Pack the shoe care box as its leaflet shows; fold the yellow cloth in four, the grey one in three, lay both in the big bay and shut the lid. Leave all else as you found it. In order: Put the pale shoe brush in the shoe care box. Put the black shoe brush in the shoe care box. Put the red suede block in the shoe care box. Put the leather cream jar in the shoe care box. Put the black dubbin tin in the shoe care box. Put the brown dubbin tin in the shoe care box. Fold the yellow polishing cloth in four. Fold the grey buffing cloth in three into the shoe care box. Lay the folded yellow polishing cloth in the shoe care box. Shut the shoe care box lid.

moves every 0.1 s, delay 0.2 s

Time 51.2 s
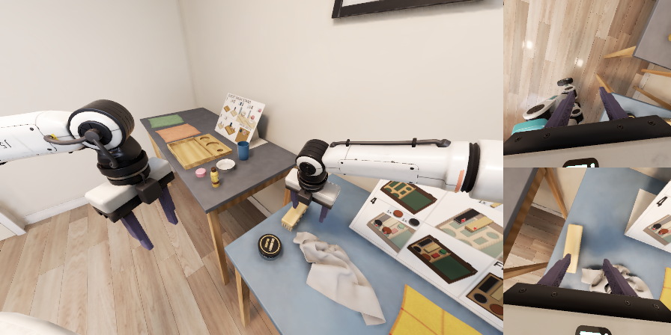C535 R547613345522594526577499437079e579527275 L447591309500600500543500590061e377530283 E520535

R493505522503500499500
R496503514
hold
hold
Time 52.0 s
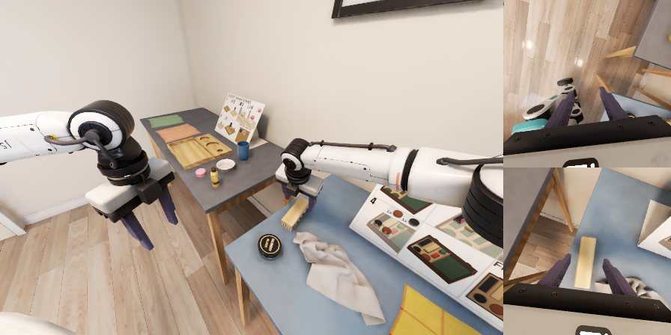C535 R544616356524593529577500436079e570533278 L447592309500600500543500590061e377530283 E520535

R499522501500500500477
R500514500
R500506500500500500469
hold
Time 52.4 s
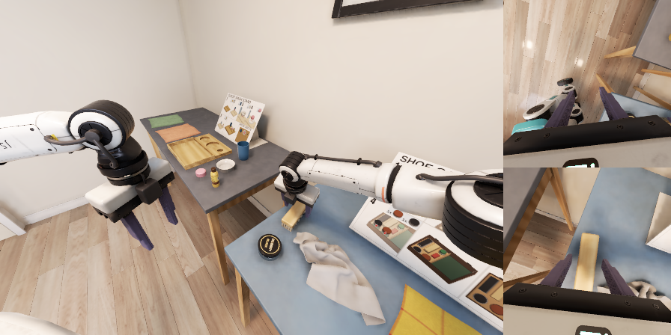C535 R544626357524593529577500436056e569540279 L447592309500600500543500590061e377530283 E520535

hold
hold
R500498500
R500488500
R501476499e504482498
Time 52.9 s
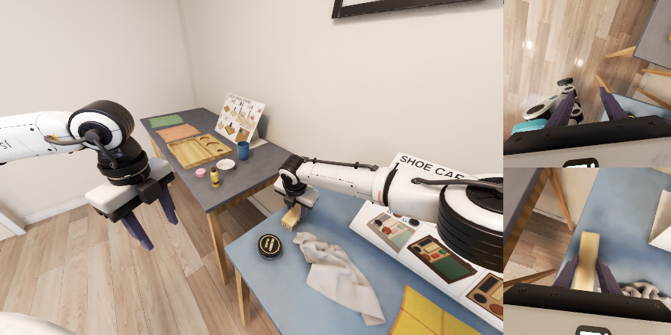C535 R544627356524593529577500436045e569540279 L447592309500600500543500590061e377530283 E520535

R504465493e509473497
R510459486499501501500
R519467473497501503500
R527479460495501503500
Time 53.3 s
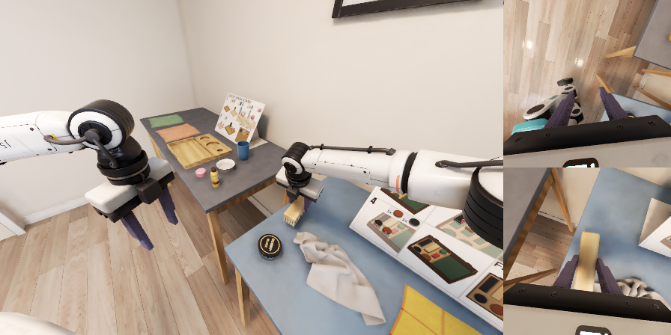C535 R546615354524593529577500436045e571532278 L448591309500600500543500590061e377530283 E520535

R531487454495502504500e547479475
R533490452494502504500e546482471
R533491451494502504500e544487468
R533492450494502504500e543491464
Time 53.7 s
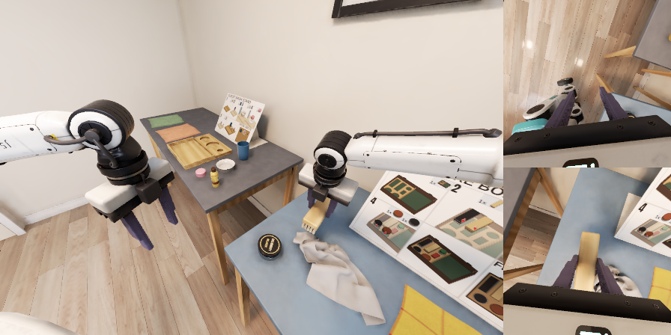C535 R557606337519595524576501435045e590521269 L447591309501600500543500590061e377530283 E520535

R534493451495501503500e540493461
R533493451495501503500e538497458
R533494451495502503500e534499456
R534495451495502503500e532501452
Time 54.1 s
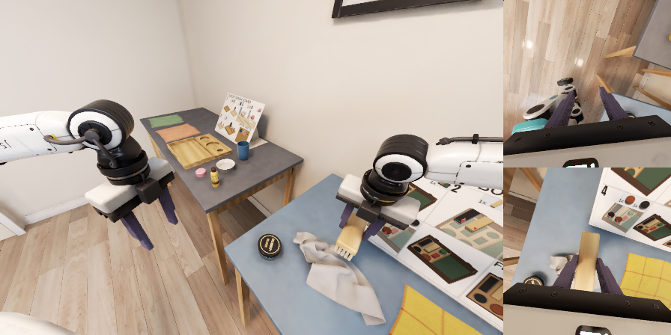C535 R574602313513598516575501433045e613516248 L447591309501600500543500590061e377530283 E520535

R534494451496502503500e529505449
R534494451496502502500e525508447
R534495451496501502500e521512444
R534496451496501502500e518518441
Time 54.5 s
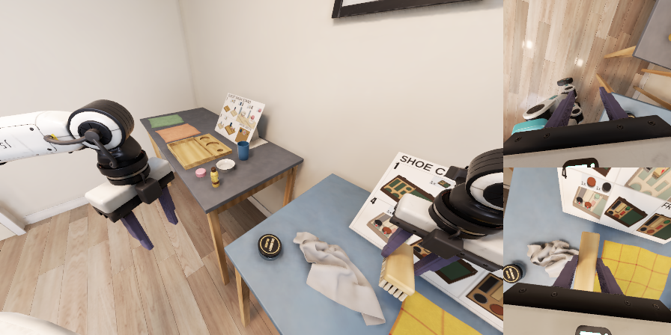C535 R589599292509599511573501431045e627518225 L447591309501600500543500590061e377530283 E520535

R534497451497502501500e513523440
R534497451498502501500e507528439
R534496451498502501500
R535497451
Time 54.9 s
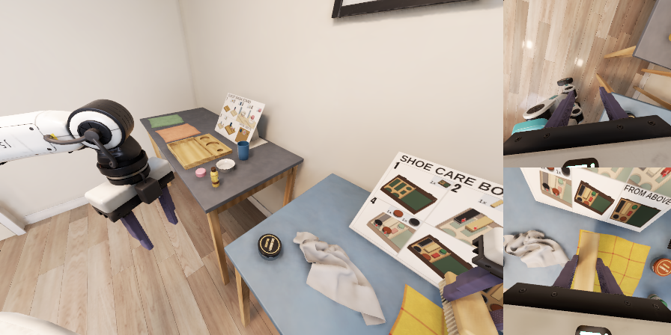C535 R604597270506599508571501430045e632528197 L447591309501600500543500590061e377530283 E520535

R535498452498501500500
R535498452497502500500
R535498452498502499500
R535499451e475528457
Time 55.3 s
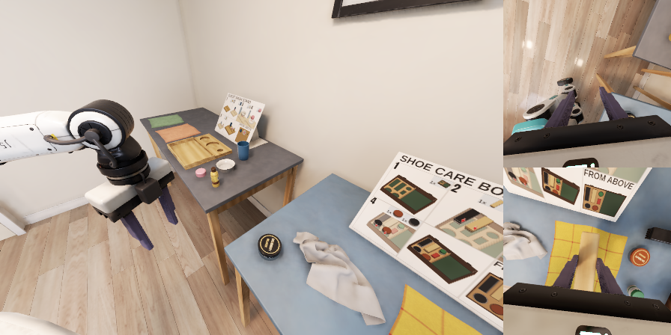C535 R619596249505600507570501429045e628547173 L447591309501600500543500590061e377530283 E520535

R535500451500502498500e472513458
R536500451e471502459
R536499451500502498500e470491461
R536500451500502497500e469481463
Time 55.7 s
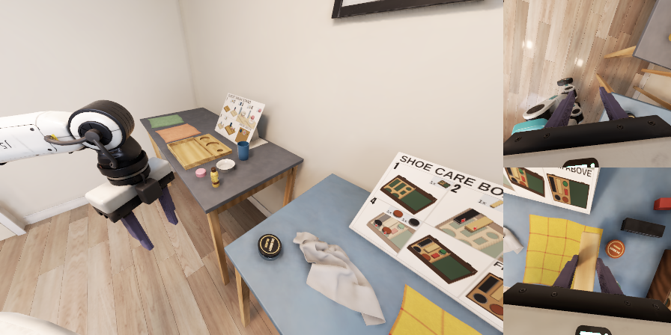C535 R634595228507599508569501427045e616556154 L447592309500600500543500590061e377530283 E520535

R536500451501501497500e469480468
R537500452502501496500e472490476
R537501453502502496500e476500482
R536501453502502496500e480505487
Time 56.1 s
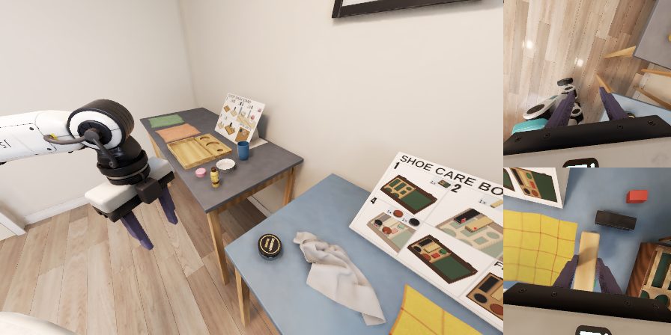C535 R650595207510599511567501426045e602549140 L448591309500600500543500590061e377530283 E520535

R535501453502502496500
R535502452502502496500
R536503452503502495500
R536503453503502495500e495507498
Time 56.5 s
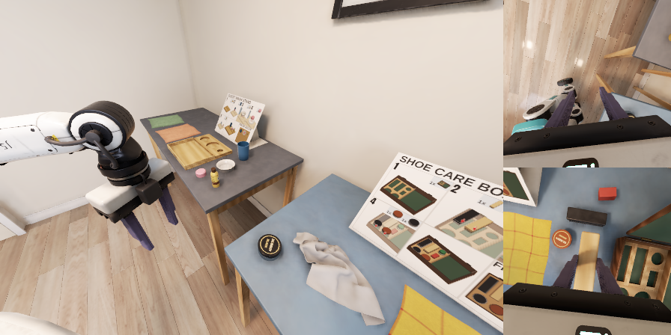C535 R665597186515598515565501424045e595551136 L447592309500600500543500590061e377530283 E520535

R536504453503502495500
R536504454503501495500
R536504454503501494500
R535506456503502494500
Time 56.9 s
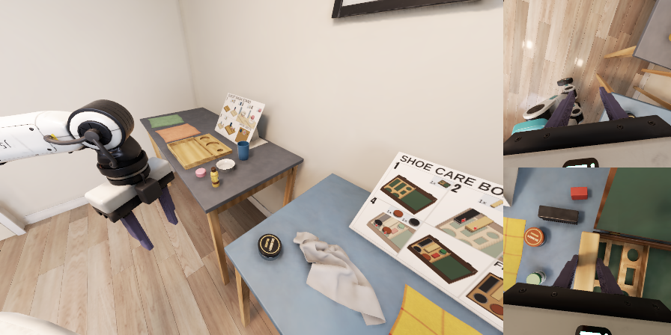C535 R681598165522595520564501423045e595553136 L447591309500600500543500590061e377530283 E520535

R528516464502502495500
R520525474
R511526486500501498500
R505522496
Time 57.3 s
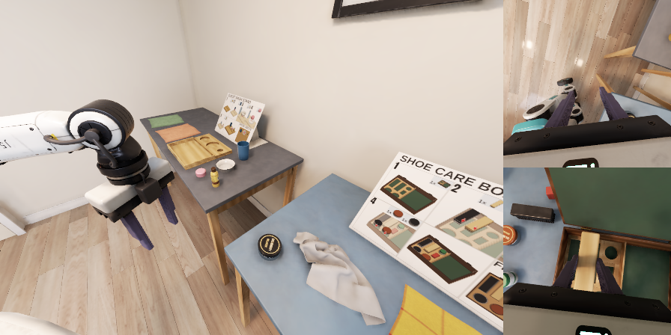C535 R692603150528593524563501422045e599553138 L447591309500600500543500590061e377530283 E520535

R501513500
R500504500
hold
hold
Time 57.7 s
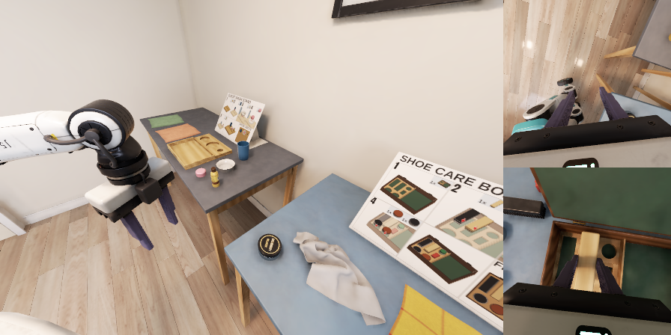C535 R694611148529593523562500422045e600557140 L447591309500600500543500590061e377530283 E520535

R501508501
R502517500
R503521500
R503520500
R501517500
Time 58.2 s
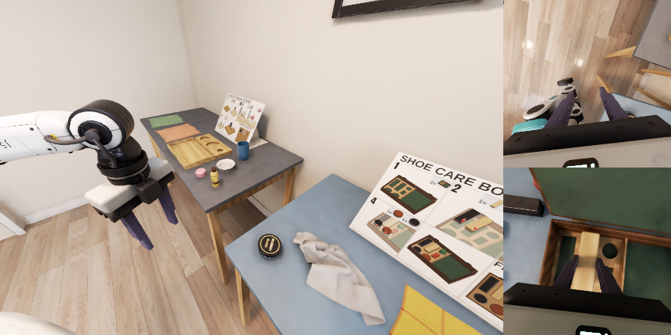C535 R695616148529593524562500422045e601559141 L447591309500600500543500590061e377530283 E520535

R500513500
R500510499
R500508500
R500505500
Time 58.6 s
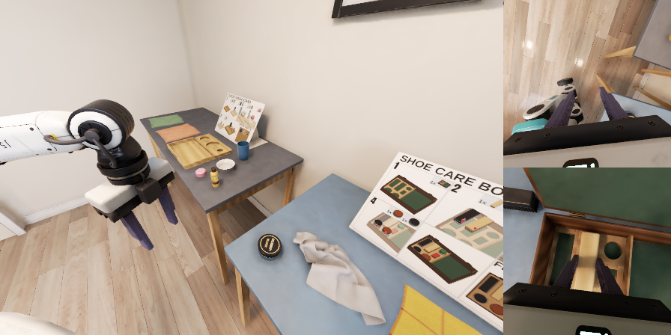C535 R696623148529593523562500422045e601561142 L447591309500600500543500590061e377530283 E520535

hold
hold
hold
E498500
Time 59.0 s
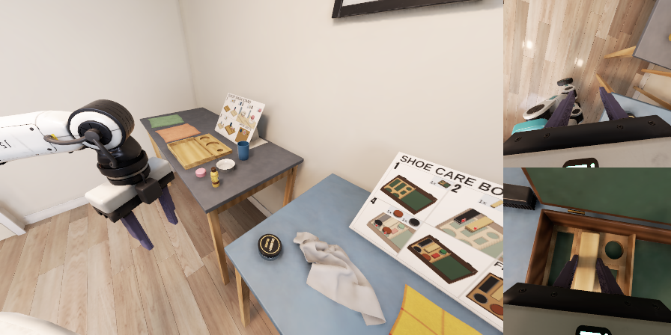C535 R696625148529593523562500422045e601562142 L447591309500600500543500590061e377530283 E520535

E483501
E455504
E421507
E392510
E374512
